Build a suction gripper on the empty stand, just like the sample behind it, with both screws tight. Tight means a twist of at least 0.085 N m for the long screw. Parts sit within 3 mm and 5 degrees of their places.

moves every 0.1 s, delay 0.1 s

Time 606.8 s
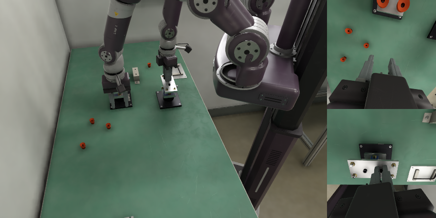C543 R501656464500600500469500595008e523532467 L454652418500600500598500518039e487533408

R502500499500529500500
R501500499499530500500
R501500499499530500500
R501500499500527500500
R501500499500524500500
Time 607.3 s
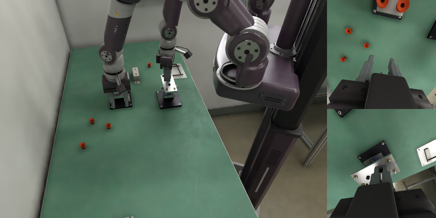C543 R501656464500600500522500597009e523532468 L454652418500600500598500518039e487533408

R501500499500518500500
R501500499500512500500
R501500499500506500500
hold
hold
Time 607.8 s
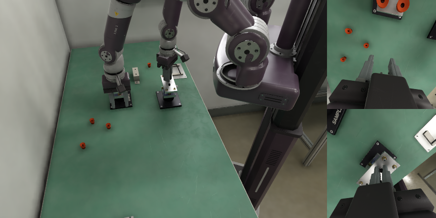C543 R501656464501600500550499587009e523532467 L454652418500600500598500518039e487533408

R501500499499507501500
R501500499499514501500
R501500499500517500500
R501499499500517500500
R500499499500517500500
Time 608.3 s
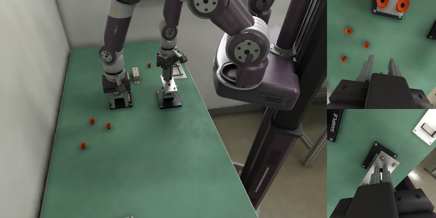C543 R501656464500600500564500577009e523532467 L454652418500600500598500518039e487533408

R500500499500517500500
R501500500500517500500
R501500500500517501500
R501499500500517501500
R500499500499517500500
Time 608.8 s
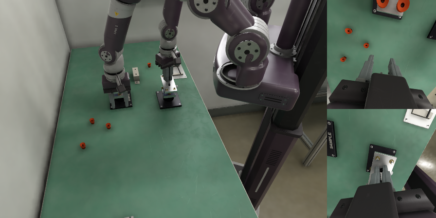C543 R501656464500600500585500553008e523532467 L454652418500600500598500518039e487533408

R500499500499513500500
R500500500500509500500
hold
hold
hold
